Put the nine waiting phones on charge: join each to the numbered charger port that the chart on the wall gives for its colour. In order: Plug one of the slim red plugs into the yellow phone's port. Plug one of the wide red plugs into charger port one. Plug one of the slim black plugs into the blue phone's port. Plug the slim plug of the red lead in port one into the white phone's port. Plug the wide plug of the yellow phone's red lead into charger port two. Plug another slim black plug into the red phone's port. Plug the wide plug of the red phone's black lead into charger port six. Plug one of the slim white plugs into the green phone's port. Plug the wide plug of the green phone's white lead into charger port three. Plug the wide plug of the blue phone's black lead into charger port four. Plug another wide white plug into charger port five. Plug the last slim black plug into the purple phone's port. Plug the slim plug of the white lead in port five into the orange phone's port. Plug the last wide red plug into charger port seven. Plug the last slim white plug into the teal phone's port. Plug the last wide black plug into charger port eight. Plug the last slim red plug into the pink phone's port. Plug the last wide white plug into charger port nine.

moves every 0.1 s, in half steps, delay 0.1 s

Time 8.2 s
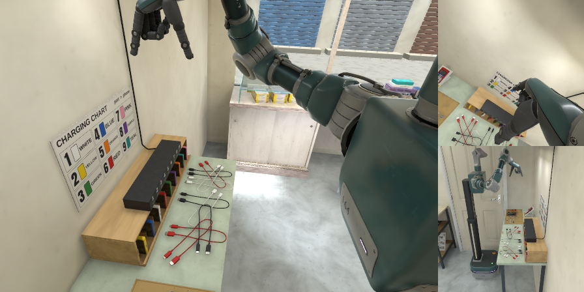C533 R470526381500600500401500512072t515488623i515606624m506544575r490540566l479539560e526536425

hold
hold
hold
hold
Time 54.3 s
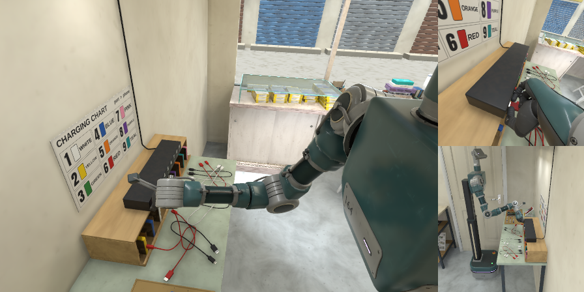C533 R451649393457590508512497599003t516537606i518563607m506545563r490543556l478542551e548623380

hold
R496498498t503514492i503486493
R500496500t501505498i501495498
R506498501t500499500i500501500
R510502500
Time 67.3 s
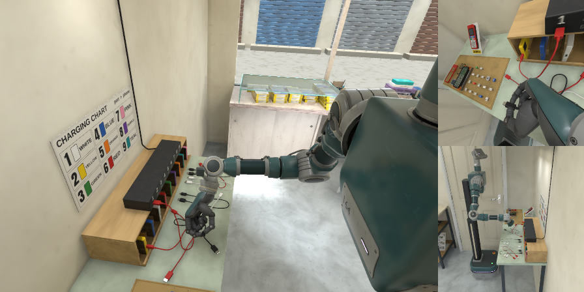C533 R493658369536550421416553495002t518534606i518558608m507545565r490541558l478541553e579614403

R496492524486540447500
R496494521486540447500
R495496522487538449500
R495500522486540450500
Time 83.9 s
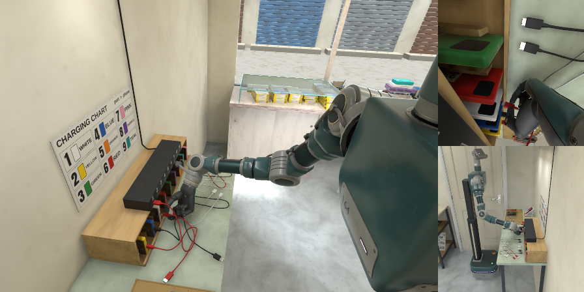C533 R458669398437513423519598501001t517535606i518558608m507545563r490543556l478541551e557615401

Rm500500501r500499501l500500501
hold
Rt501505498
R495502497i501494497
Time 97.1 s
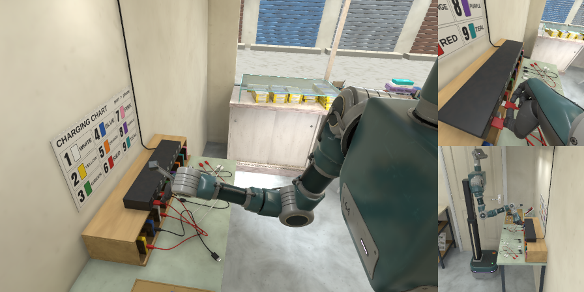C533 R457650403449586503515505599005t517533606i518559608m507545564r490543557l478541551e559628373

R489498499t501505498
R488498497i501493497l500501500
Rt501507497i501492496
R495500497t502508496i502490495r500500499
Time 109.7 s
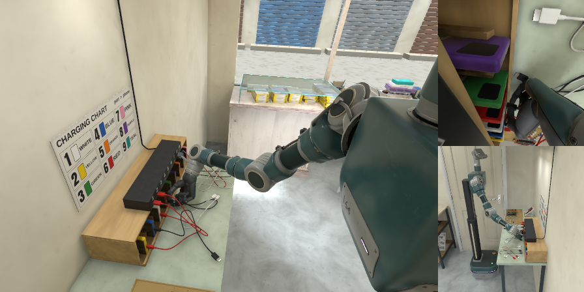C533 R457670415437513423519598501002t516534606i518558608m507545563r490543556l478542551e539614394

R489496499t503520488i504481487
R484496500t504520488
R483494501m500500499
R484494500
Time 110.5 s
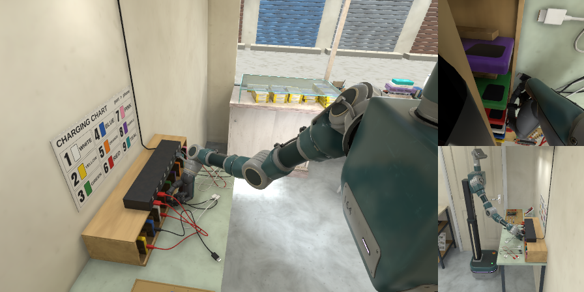C533 R455671415438513423520598501001t515536605i519558609m507545562r490543556l478542551e536612394

R506498495t504504498i501495496m500498507r500499504l500499503
R511498491t503497501i499503499m500500508r500499506l500499505
R517496489t503496501i500504499m500500509r500499504l500499504
R524496489t502496501i499505499
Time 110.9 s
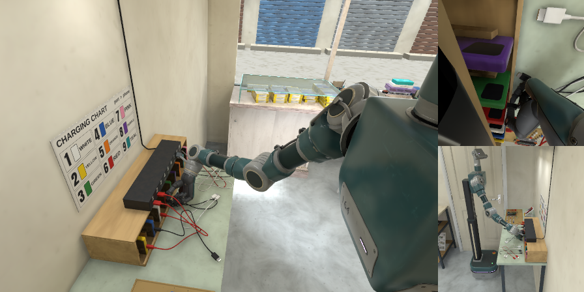C533 R456670415437513423519598501003t517534606i518559608m507544570r490541561l478540555e538613394

R530496489r500500502l500500502
R528498490t500499500i499503500r500500503
R519500495t500501500
Rr499500503l501500501
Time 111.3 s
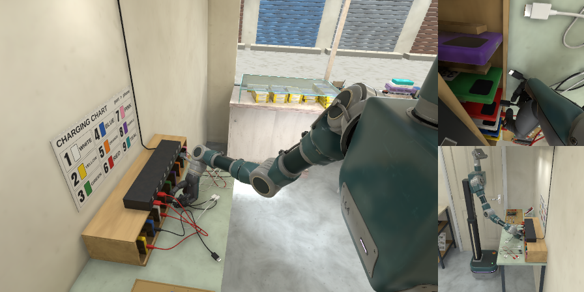C533 R460670413437513423519598501007t518531606i518563607m507544575r490541564l478540557e543617391

R503500498r499499503
R503500498r500499503l500500501
Ri500501501l500499501
hold
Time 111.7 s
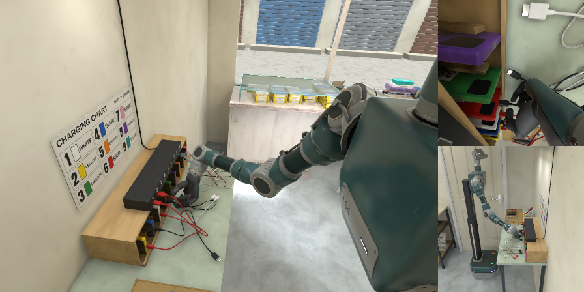C533 R461670413437513423519598501006t518532606i518563607m507544575r490540568l478540559e543617391

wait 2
Rr500500499
hold
Ri499500500
Rr500501499
hold
Rt499497500i499503500
R505500503i499504500
R509498511i499504500
R513496523i499504500
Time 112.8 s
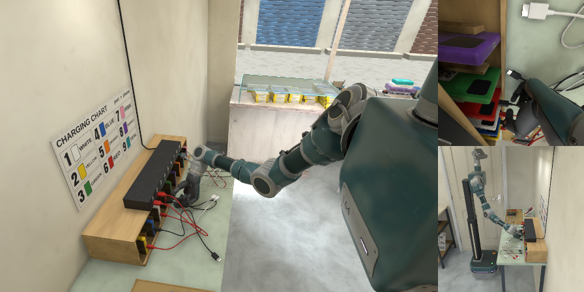C533 R461670414438513423519598501008t517530606i518563608m507544575r490540566l478539559e543617391

R516490530t500499500i499504500
R522474531
R526460526
R528460513507500499500i500499500
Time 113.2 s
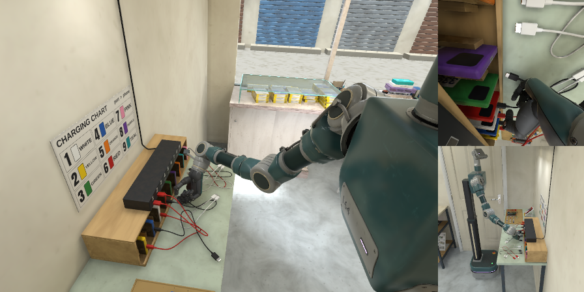C533 R464668419437513423519598501012t517529606i517567608m507544575r490540566l478539559e544615395

R531470504517500499500i500498500
R530480499533498497500
R527484499547498495500
R518490501558498492500
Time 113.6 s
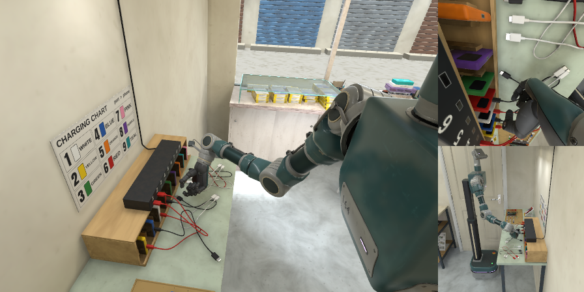C533 R470662422438523425521597513011t517529606i517566608m507544575r490540566l478539559e552619393

R513496500561498493500
R506500501562498494500
R504504502562500494500
R501508502561500493500e535506490
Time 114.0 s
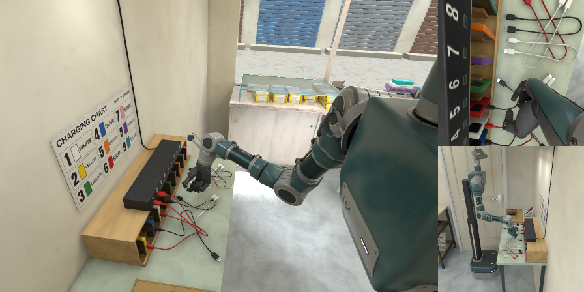C533 R472662423441555441525582551011t517529606i517566608m507544575r490540566l478539559e563623389

R500514500561500493500
R497518502562498491500
R496522501562498491500
R493524501561500493500
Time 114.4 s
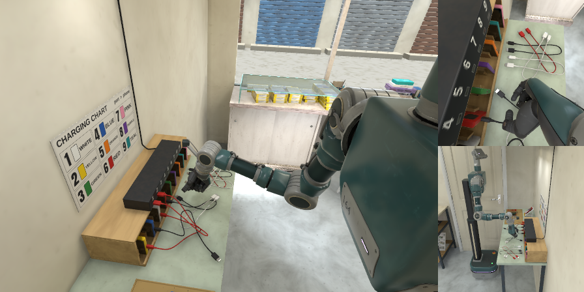C533 R472666425445578470528551581011t517529606i517566608m507544575r490540566l478539559e569624386

R492528499557500495500
R493528501550500496500
R493530501542500495500e492506486
R491530502529500495500
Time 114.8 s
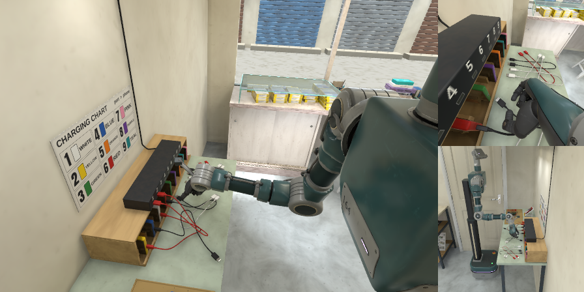C533 R471672427449586502529515595011t517529606i517566608m507544575r490540566l478539559e569626381

R488530502519500498500
R493518501
R499506498
R503498500500500500500
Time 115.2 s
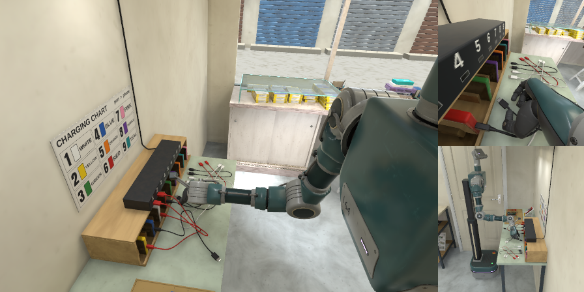C533 R468677428451586515529500596011t517529606i517566608m507544575r490540566l478539559e566627379

hold
R502500499t500498500i500502500
R497504502500510500500
R492510506500520500500t500498500
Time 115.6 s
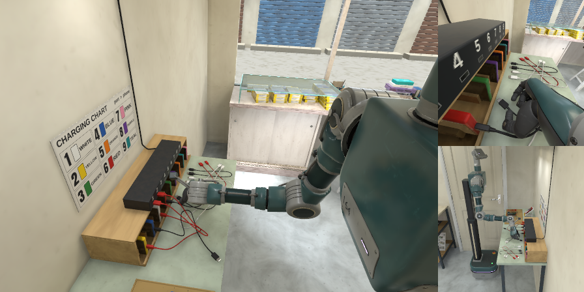C533 R469677428451586515529500596012t517528606i517566608m507544575r490540566l478539559e566627379

R487512510500526500500
R487512510500526500500
R487514510500516500500
R489516509500506500500
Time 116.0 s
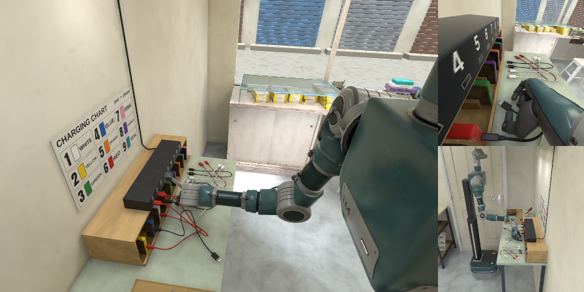C533 R466680430454586522543500590014t517526606i517568608m507544575r490540566l478539559e558627376

R495516504
R500512500
R503508498
hold
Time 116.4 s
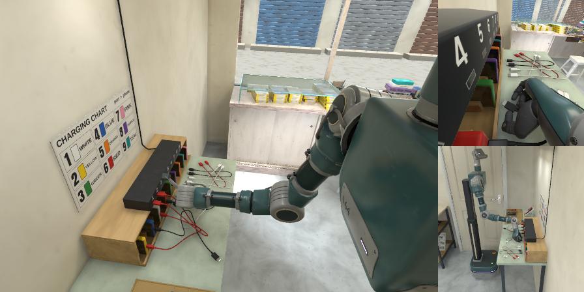C533 R465683432454586523546500589014t517526606i517567608m507544575r490540566l478539559e554627376

hold
hold
Rt500505500i500496500
hold
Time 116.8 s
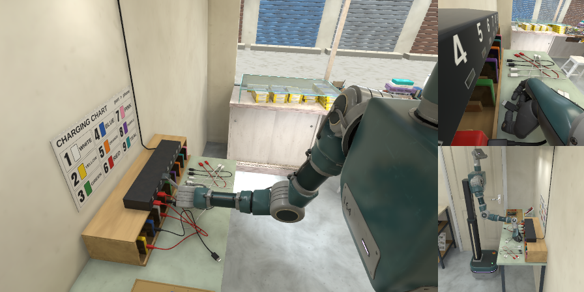C533 R465683432454586523546500589014t518526606i518567607m507544575r490540566l478539559e554626376

Ri500496500
Ri500496501
Ri500496501
Rt499502501i500496501
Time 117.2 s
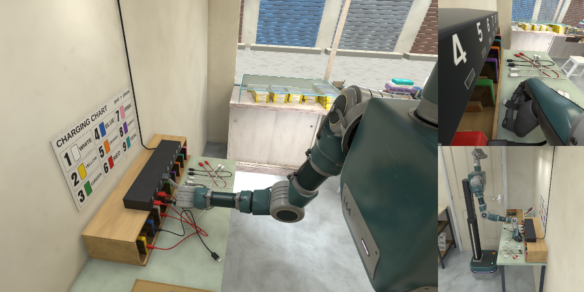C533 R465683432454586524546500589007t518531606i518562607m507544575r490540566l478539559e554627376

Rt499503501i500496501
R502502496t499500500i500499500m500500499r500500499
R502496496t500503498i501497498m500500497r500500497l501500498
R502486496t500506496i501494496
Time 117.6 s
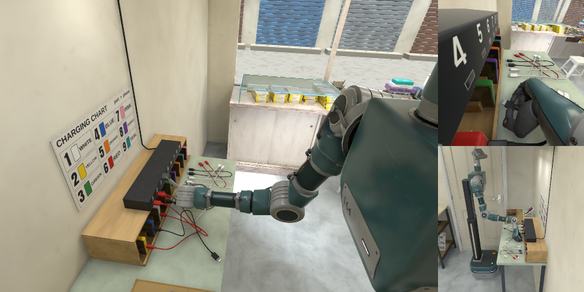C533 R465683432454586524546500589006t518532606i518560608m507544574r490540566l478539559e554627376

R502478496t501505497i501495497m500500497r500500497l501501497
R502472496t500503499i500496499m500500497r500500497
R503472498t500502500m500500497r500500497l500500498
R502476499m500500497r500500497l500500498
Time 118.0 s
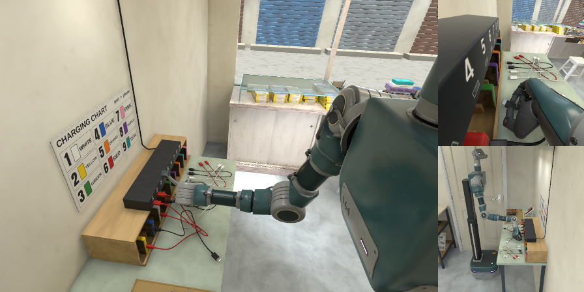C533 R465679432454586523546500589004t518533606i518560608m507544570r490540562l479540556e555627376

R502488499m500500497r500500497l500500498
Rm500500497r500501498l500501498
hold
hold
R510478503500496500500e514498514
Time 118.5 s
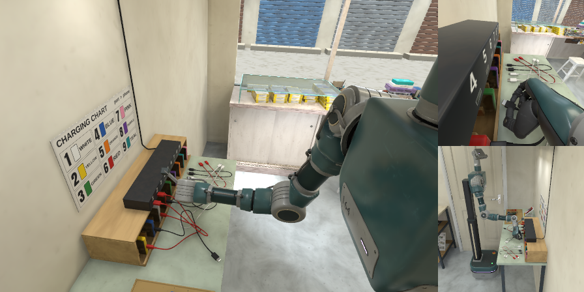C533 R465677432454586523546500589004t518533606i518560608m507544566r490541559l479540553e555627376

R518458506500492500500e531498524
R525438516502482499500
R529428523502474499500
R526420530502468499500
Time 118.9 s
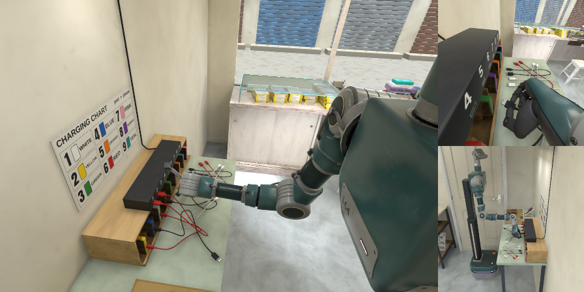C533 R467670433453586521540500592004t518533606i518560608m507544566r490541559l479541553e561627379

R521420529503464500500e555474563
R506430526504466499500
R491446525503470500500
R477468519502480499500
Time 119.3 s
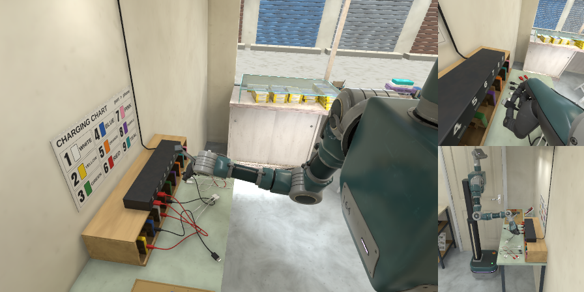C533 R471654439450586511518498598004t518533606i518560608m507544566r490541559l479541553e572622391

R472484512500490500500
R480494503
hold
hold
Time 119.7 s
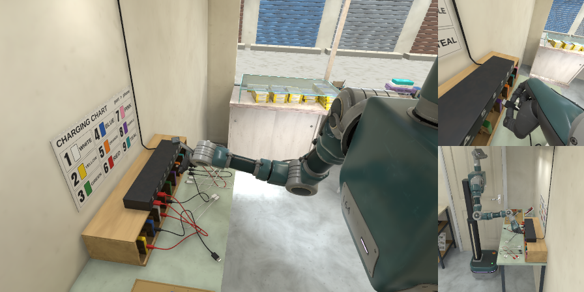C533 R466650442450586507509497600004t518533606i518560608m507544566r490541559l479541553e569620395

hold
R502498499
hold
R496498498500498500500t501503499i501496498m500500499r499501499
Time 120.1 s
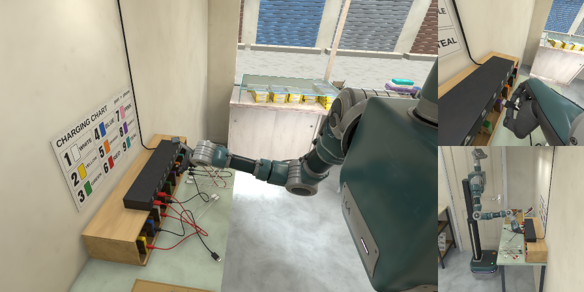C533 R466650442450586507509497600004t518533606i518560608m507544566r490541559l479541553e569620395

R488500497502494499500t501504498l500501499
R482500497t500505498i501495497m500501498r500501498
R483500498r500501498l500501499
R486500498
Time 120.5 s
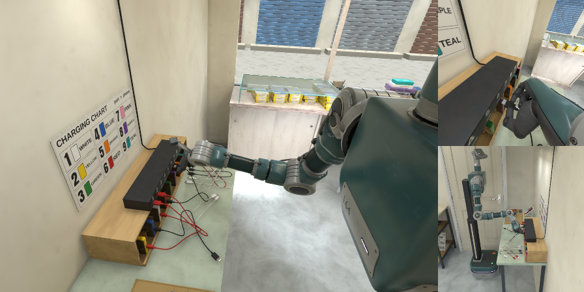C533 R464650442450586506506497600004t518533606i518560608m507544564r490542558l478541552e568620396

R489498499
R492498499
R492498499
R492498496t501506498i501494497l500500499
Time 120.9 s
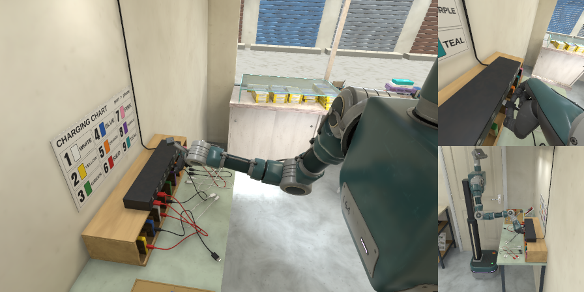C533 R461651443450587506506497600005t517533606i518560608m507545563r490543556l478542552e565620395

R493496495i501493497
Rt502508497i501492496m500500499
Ri502491495
Rt503510496i502490495
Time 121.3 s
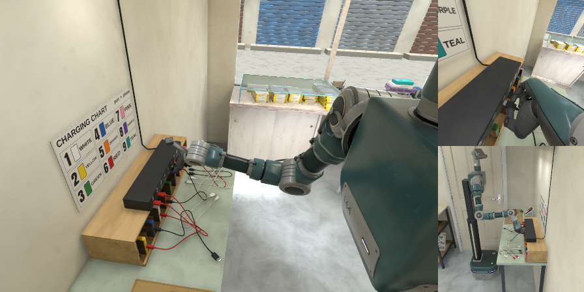C533 R461651443450587506506497600005t517533606i518560608m507545563r490543556l478542551e564620395

Ri502489495
hold
R492498496t503515492i503485491m500500501l501500501
R485496497t503519489i504482488
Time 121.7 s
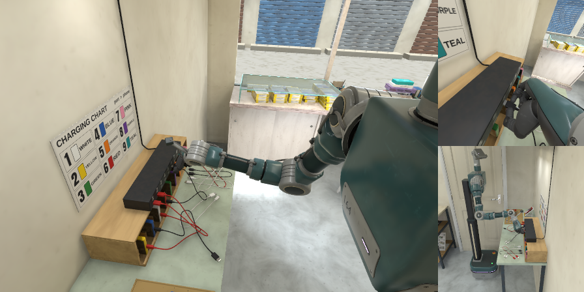C533 R460651443450587506506497600004t518533606i518560608m507545562r490543556l478542551e564620395

R478494497t503520489i504481488
R473494496e481494508
R476496496500498500500m500500499l500500499
hold
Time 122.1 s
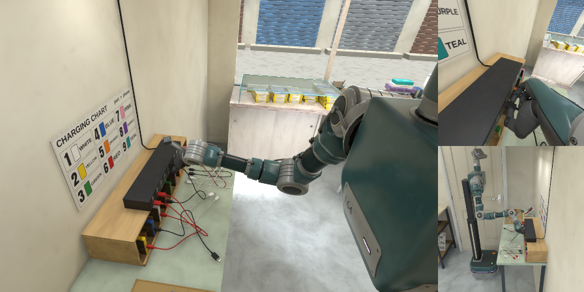C533 R459650443451587506507497600004t516533606i518560608m507545563r490543556l478542551e562619396

R486498496
R492498496
hold
hold
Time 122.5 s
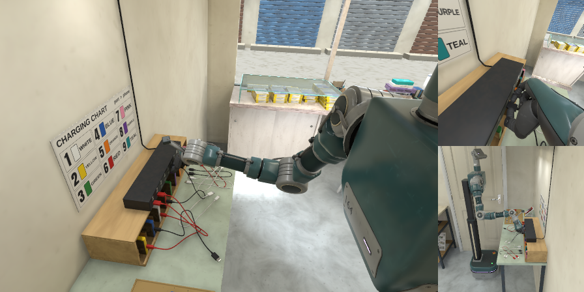C533 R458650443450587506506497600004t516533606i518560608m507545562r490543556l478542551e561619396

R496498495t504515492i503485491
R502496493t501505498i501494498
R504490492t499499500i499500500
R505480491t499498500i499501500
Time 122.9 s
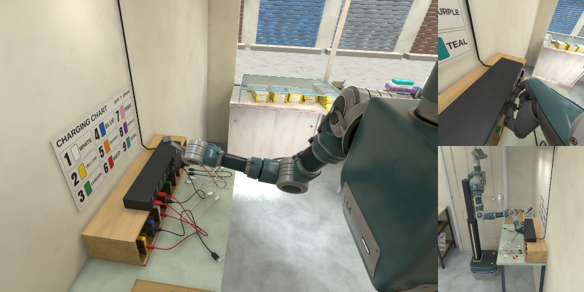C533 R459650443450587506506497600004t517534606i519560609m507545562r490543556l478542551e562619396

R512472493t500497501i500502499
R521468494500500503500t500496500i500501499
R532474498501504514500i499503499m500499503r500499502l500499501
R542484498501508530500m500499507r500499504l501498505
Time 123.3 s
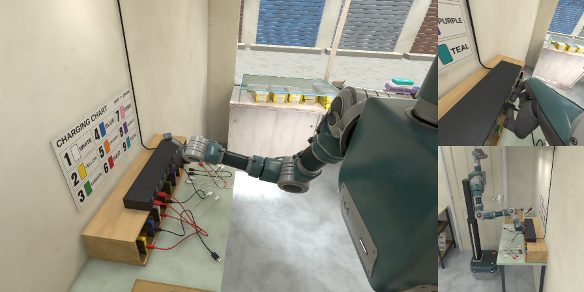C533 R460645442450586505505497600008t517531607i518563608m507545562r490543556l478542551e564619397

R553496496503514546500t501499500m500498507l500499504
R560500496506516556500m499500506r500499506l501498504e591528431
R569508494510518561500m499500505r500499505l501499504e588530405
R577512490513520558500r500499505l501499504e571530380
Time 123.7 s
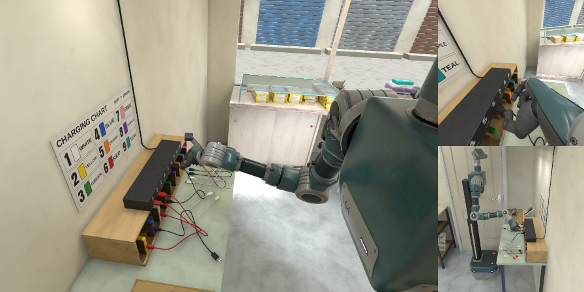C533 R469643442428569512515498599010t517529606i517565608m507543570r490541561l478540555e579623388

R584524484514526543500r500500502e551524375
R582532478508534527500m500500501r500500501e533514394
R570536475496546511500l500500501e509508431
R555536476484556500500e485508468
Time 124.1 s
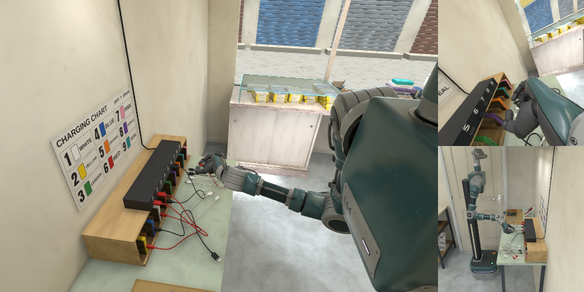C533 R485646440415543531532497595011t518529606i517566608m506543573r490541565l479539559e591628366

R539532479478562492500e462510497
R529532479476564489500e444510514
R523532477476562486500e425512508
R519534475475562484500e406512485
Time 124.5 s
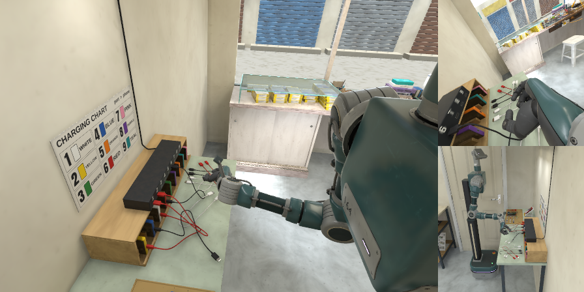C533 R495653437434551556567507574010t518529606i517566608m506543574r490541566l479539560e586629362

R516538475474562483500e390510470
R510538477475564484500e382502474
R507538479476564486500e379494479
R507538479476564486500e377484483
